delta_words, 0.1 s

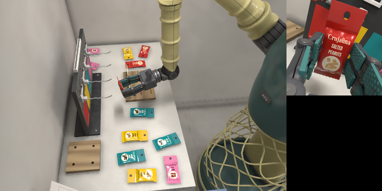R -83 796 741, -93 20 -31, -33 -9 94, 46. Base. Camera 951, 0 75 66, 100 0 0

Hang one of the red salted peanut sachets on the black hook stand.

R left 9 down 8 near 48 tipnear 6 cw 10 tipleft 7 close 2 B500500500
